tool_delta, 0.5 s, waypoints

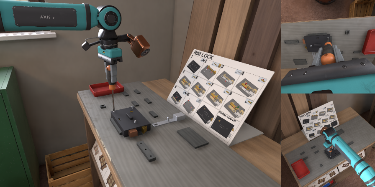R -116 271 760, 1 100 0, -58 1 82, 33. Camera 478, 0 41 91, 100 0 0

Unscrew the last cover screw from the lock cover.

R500497502498501401490
